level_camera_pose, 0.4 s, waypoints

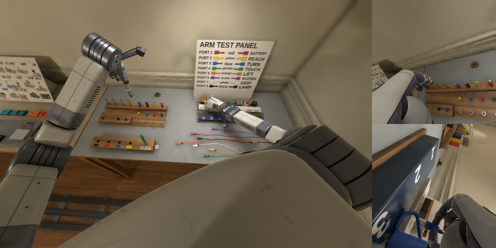R 177 669 622, 10 40 91, -99 -3 13, 1, tips 18 35 106, 19 57 107, 7 45 62, -10 42 56, -22 41 51. L -255 385 445, 0 100 0, 46 0 -89, 96, tips 15 12 123, 21 -106 124, 4 -106 125, -13 -107 122, -28 -104 102. Base. Camera 741, 0 84 54, 100 0 0
R544667405510540591401497513001t500500500i500500500m500500500r500500500l500500500 L436596361500600500546500411096t500500500i500500500m500500500r500500500l500500500 B500500500

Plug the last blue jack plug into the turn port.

R544670405510541591401497513000t500505498i501495498l501500500
